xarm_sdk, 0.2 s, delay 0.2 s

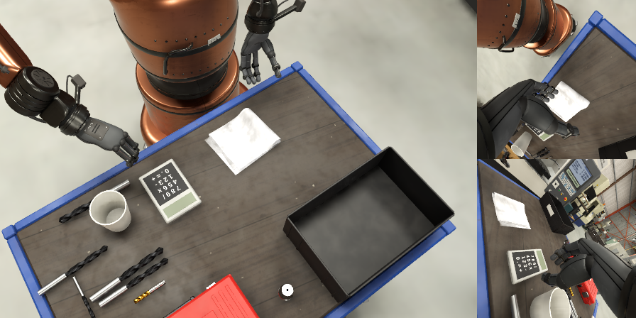R 537 -273 150, 12 12 -99, 68 72 17, 28, tips 13 19 105, 18 59 105, 3 60 105, -10 60 102. L 473 86 155, 78 3 -63, 58 34 74, 71, tips 12 3 104, 17 -81 105, 4 -81 106, -11 -82 102. Camera 1000 -200 930, -41 17 -90, 38 92 0
right.set_servo_cartesian([537.3, -272.6, 149.9, 170.4, 0.2, 136.6])
right.set_gripper_position(293)
right.move_thumb(12.6, 19.0, 104.7)
right.move_index(18.0, 59.1, 105.4)
right.move_middle(3.2, 59.7, 105.5)
right.move_ring(-10.2, 59.8, 102.2)
left.set_servo_cartesian([472.8, 86.3, 154.5, 130.4, 14.5, 104.1])
left.set_gripper_position(753)
left.move_thumb(12.4, 2.7, 104.4)
left.move_index(17.5, -81.3, 105.5)
left.move_middle(3.6, -81.4, 105.6)
left.move_ring(-10.6, -81.7, 102.0)

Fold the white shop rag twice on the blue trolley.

right.set_servo_cartesian([537.5, -272.4, 149.8, 170.4, 0.2, 136.6])
right.set_gripper_position(295)
right.move_thumb(12.5, 19.1, 104.7)
right.move_index(18.0, 58.9, 105.4)
right.move_middle(4.0, 59.5, 105.1)
right.move_ring(-10.4, 59.9, 101.9)
left.set_servo_cartesian([456.0, 131.9, 178.2, 130.0, 19.3, 104.6])
left.set_gripper_position(752)
left.move_thumb(12.5, 2.4, 104.3)
left.move_index(17.4, -81.5, 105.4)
left.move_middle(3.6, -81.6, 105.6)
left.move_ring(-10.5, -81.2, 102.3)
